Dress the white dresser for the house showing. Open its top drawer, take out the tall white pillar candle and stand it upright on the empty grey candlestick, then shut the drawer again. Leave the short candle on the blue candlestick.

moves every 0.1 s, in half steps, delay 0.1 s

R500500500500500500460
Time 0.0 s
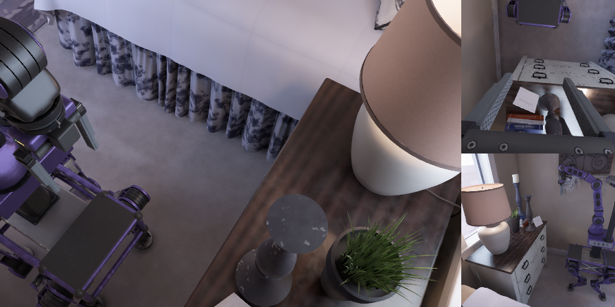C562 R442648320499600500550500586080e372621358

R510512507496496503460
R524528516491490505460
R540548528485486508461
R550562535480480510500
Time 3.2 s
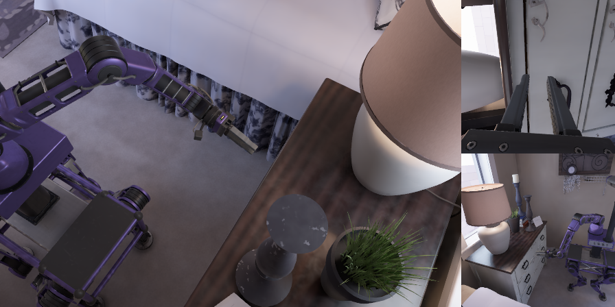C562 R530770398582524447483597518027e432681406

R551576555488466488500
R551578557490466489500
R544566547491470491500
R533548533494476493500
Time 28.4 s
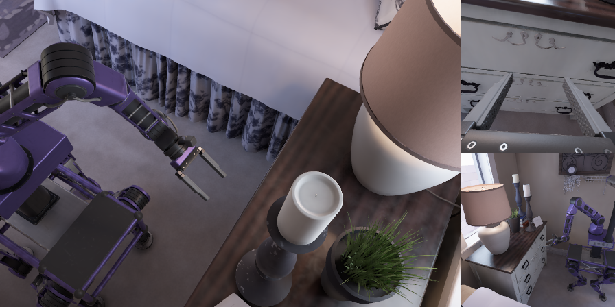C562 R499768366570553452448493415080e427654375

R500500500
hold
hold
hold
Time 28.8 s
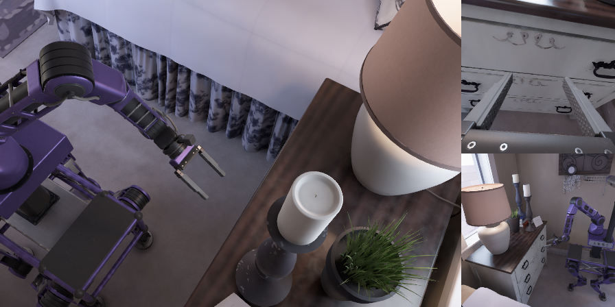C562 R499767366570553452448492415080e426653375

hold
hold
hold
hold
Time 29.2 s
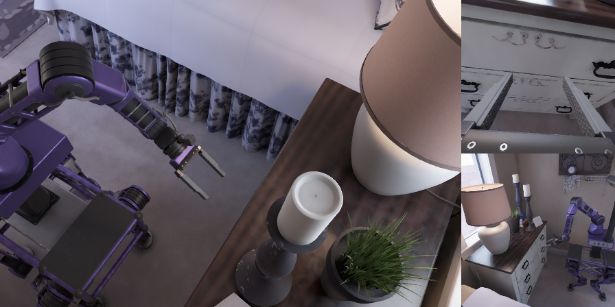C562 R499767366570553452448492415080e426653375

done
